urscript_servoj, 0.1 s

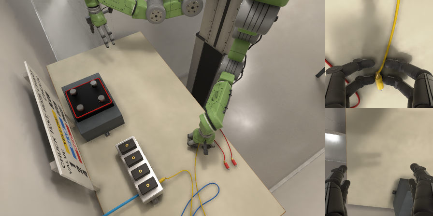R joints 36 -31 95 53 107 162 -19, 377 -416 186, 0 0 -100, 0 100 0, 126, tips 18 -74 147, 18 74 147, -18 74 147, -18 -74 147. L joints 25 -39 57 81 136 124 -112, 341 318 -3, -1 0 -100, 72 -70 -1, 17, tips 18 18 130, 18 -15 130, -18 -14 130, -18 15 130. Torso joints 776. Base. Camera 700 440 895, -34 -38 -86, -76 65 1
servoj([0.6344, -0.5398, 1.6660, 0.9275, 1.8726, 2.8332, -0.3326]) # right
rq_move(0) # right
set_thumb([0.018, -0.074, 0.147]) # right
set_index([0.018, 0.074, 0.147]) # right
set_middle([-0.018, 0.074, 0.147]) # right
set_ring([-0.018, -0.074, 0.147]) # right
servoj([0.4307, -0.6789, 0.9990, 1.4171, 2.3811, 2.1676, -1.9597]) # left
rq_move(221) # left
set_thumb([0.018, 0.018, 0.130]) # left
set_index([0.018, -0.015, 0.130]) # left
set_middle([-0.018, -0.014, 0.130]) # left
set_ring([-0.018, 0.015, 0.130]) # left
set_torso([0.776])
set_base([0.000, 0.000, 0.0000])

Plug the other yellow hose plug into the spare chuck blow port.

servoj([0.4307, -0.6779, 0.9969, 1.4159, 2.3821, 2.1660, -1.9583]) # left
rq_move(236) # left
set_thumb([0.018, 0.014, 0.130]) # left
set_index([0.018, -0.011, 0.130]) # left
set_middle([-0.018, -0.012, 0.130]) # left
set_ring([-0.018, 0.012, 0.130]) # left
